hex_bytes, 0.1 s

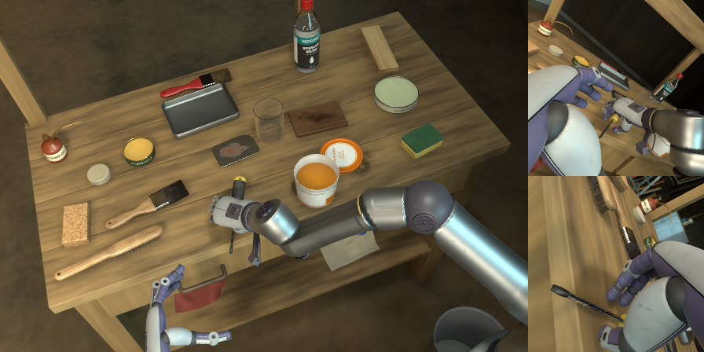R -148 1125 672, 3 92 39, -93 -13 36, 33, tips 15 28 136, 25 76 138, 6 79 137, -15 85 134. L -175 943 394, 75 31 59, 62 0 -79, 106, tips 15 27 126, 30 -130 128, 5 -131 128, -19 -131 124. Camera 1143, -5 81 58, 100 7 0

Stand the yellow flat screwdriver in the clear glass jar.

8008008008008008009D97FF7DE800805812801800800800800800800800800800800800800000800800800800800800800800800800800800
